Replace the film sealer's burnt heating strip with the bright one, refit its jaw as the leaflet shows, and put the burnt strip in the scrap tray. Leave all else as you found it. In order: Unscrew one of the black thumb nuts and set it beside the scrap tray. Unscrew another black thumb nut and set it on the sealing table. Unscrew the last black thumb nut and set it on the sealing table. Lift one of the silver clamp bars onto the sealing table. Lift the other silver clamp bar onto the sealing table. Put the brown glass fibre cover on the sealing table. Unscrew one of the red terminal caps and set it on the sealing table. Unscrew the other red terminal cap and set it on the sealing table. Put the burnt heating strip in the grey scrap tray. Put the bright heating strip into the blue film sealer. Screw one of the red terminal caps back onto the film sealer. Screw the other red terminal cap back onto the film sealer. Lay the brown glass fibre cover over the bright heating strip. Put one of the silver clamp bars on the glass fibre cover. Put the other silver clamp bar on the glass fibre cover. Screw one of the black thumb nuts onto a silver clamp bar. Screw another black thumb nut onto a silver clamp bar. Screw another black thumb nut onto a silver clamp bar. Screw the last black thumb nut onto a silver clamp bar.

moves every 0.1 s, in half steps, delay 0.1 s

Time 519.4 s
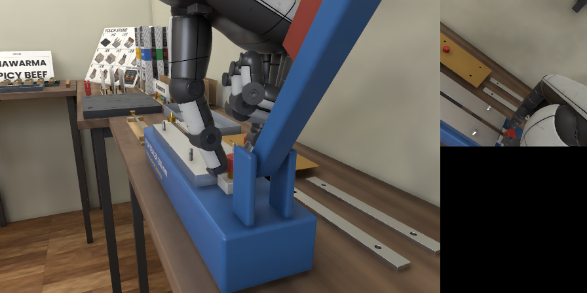C517 R503518329505600494592498539001t522550676i523583678m509562595r486558585l470558576e375458332

Rm500501496l500501497
Rr499502498l500501498
R500496500m500502498r499502498
R500494500
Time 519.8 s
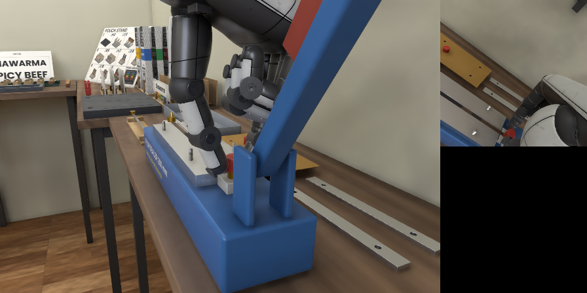C517 R503518328505600494592498539003t522550677i523584678m510563590r486559581l469559573e375458332

R500492500
Rt501510497i501492497r500501499
R500490498t501511497i501490497
R500488498t501513496i502488496
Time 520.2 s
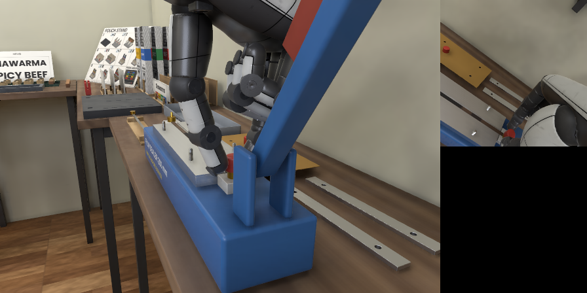C517 R503518328504600494592499539003t522550677i523584678m510564589r486561579l469559572e375458332

R500488498t501515495i502487496
R500494500t501516495i502487496
R500496500
R498494502t501511497i501488497
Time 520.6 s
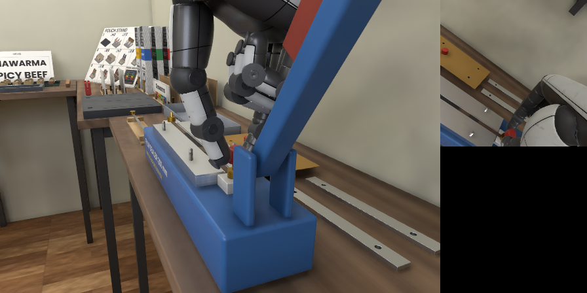C517 R503516328505600494592498539002t522551676i523583678m510564589r486561579l469559572e375458332

R498494500t501506498i501493498
R498494500
R498494500
R500494500t501508498
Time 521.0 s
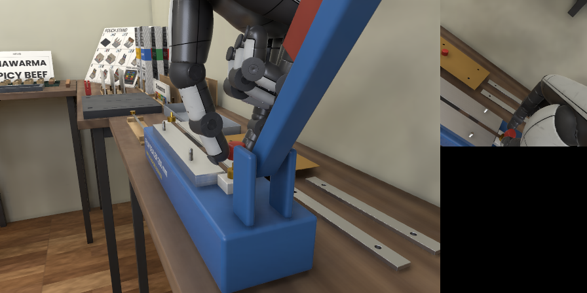C517 R503515328504600494592498539003t522550676i523583678m510564589r486561579l469559572e375458332

R500494500
R498496500
R498494500
R498494500
